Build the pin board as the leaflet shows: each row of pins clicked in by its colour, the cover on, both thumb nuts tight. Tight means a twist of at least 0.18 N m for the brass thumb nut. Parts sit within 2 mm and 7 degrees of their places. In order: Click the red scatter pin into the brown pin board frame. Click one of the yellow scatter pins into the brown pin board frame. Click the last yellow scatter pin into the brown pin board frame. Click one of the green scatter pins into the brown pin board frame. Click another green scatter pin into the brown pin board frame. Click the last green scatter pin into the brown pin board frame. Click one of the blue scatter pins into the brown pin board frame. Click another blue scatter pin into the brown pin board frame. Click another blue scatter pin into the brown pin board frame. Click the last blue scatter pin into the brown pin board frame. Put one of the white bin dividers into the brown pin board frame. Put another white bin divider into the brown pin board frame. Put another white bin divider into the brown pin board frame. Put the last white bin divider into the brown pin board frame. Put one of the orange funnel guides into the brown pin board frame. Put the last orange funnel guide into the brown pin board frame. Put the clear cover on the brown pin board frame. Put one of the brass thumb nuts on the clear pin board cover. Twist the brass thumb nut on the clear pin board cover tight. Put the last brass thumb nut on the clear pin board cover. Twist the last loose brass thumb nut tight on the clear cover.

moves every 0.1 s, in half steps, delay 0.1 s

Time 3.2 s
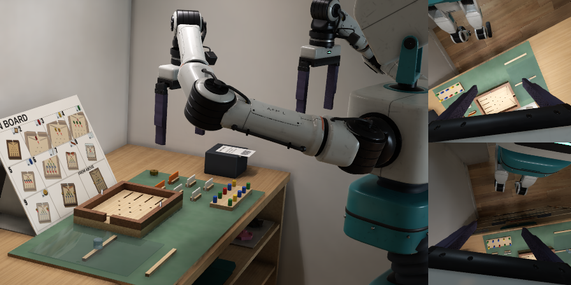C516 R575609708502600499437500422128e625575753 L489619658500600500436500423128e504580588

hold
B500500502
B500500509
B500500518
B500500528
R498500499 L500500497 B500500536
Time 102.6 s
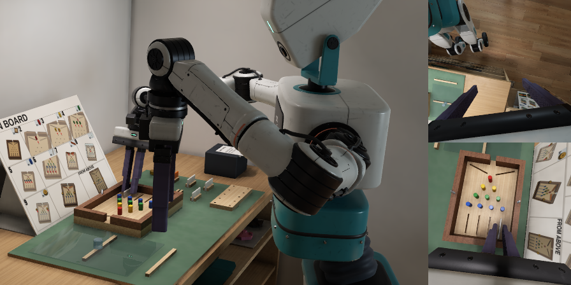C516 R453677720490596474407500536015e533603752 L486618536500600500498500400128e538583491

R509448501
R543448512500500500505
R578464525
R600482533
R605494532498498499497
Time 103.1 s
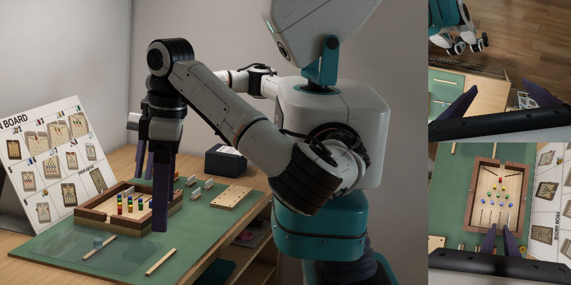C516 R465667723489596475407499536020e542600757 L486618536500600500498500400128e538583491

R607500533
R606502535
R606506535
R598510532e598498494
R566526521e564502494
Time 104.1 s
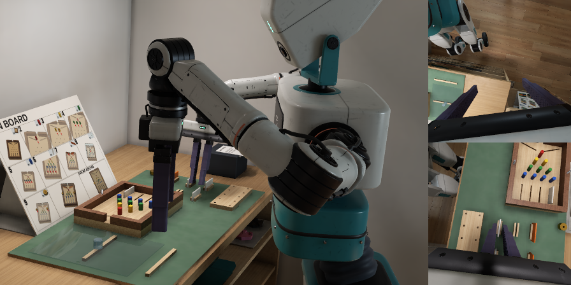C516 R500673735490596474406500535017e581598759 L486618536500600500498500400128e538583491

hold
hold
R502512501
R502524501
R502528501
R500524503
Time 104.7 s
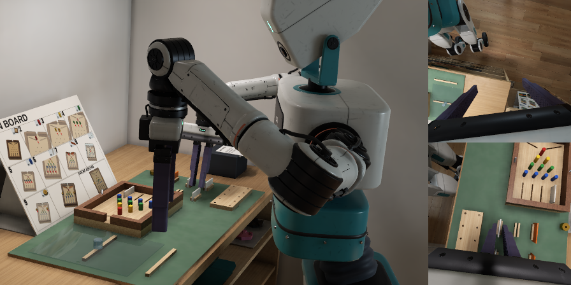C516 R500676735490596474406500535017e580598760 L486618536500600500498500400128e538583491

R500518503
R500512500
hold
hold
R500500500500500500483
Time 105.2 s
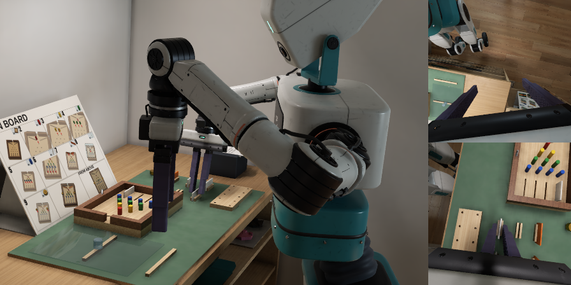C516 R500680735490596474406500535017e579597760 L486618536500600500498500400128e538583491

hold
hold
hold
hold
hold
R500496500
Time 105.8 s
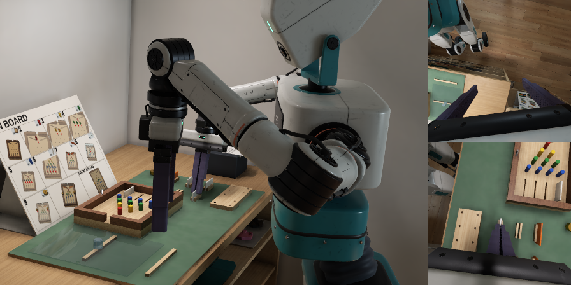C516 R500680735490596474406500535003e579597760 L486618536500600500498500400128e538583491

R502476501
R499452502
R487432493
R472424484
R444446472
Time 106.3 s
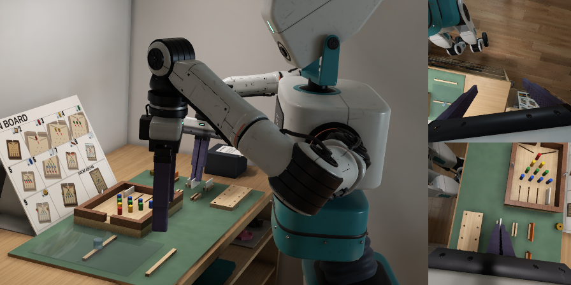C516 R498669734490596474406499535003e580597760 L486618536500600500498500400128e538583491

R419478461
R408496456
R407500458
R408500456
R410506457500502503500e410500484
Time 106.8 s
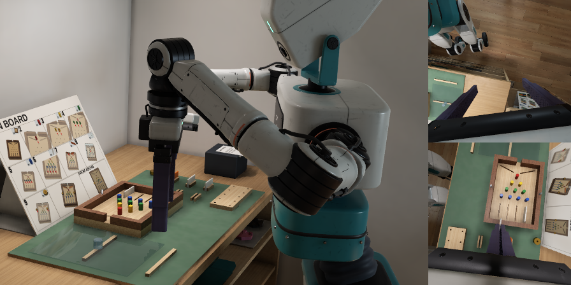C516 R476663724491596473406501535003e558599760 L486618536499600500498500400128e538583491

R421520465
R437534474
R465544487
R490540497
R502526501
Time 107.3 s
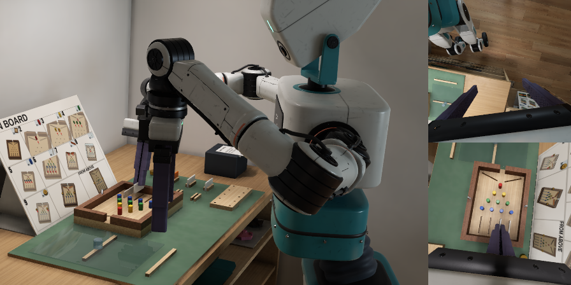C516 R460671716490596474407500536003e538601755 L485619536500600500498500400128e539583491

R502512501
hold
R502502501
hold
hold
R500502500
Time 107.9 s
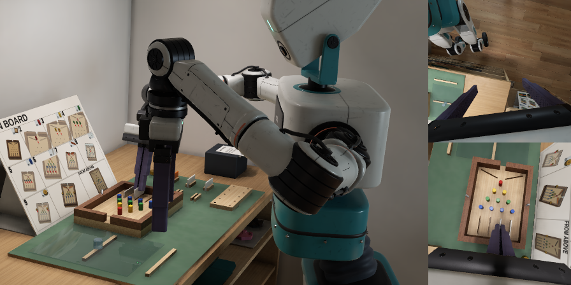C516 R461674717490596474407500536003e539602755 L486618536500600500498500400128e539583491

R500506500
R500510500
R500510500
R499512502
R500514500
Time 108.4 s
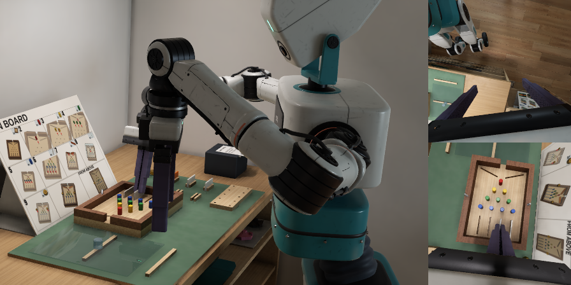C516 R461676717490596474407500536003e539602755 L486618536500600500498500400128e539583491

hold
R500504500
hold
hold
R500504500500500500514
R500504500500500500512
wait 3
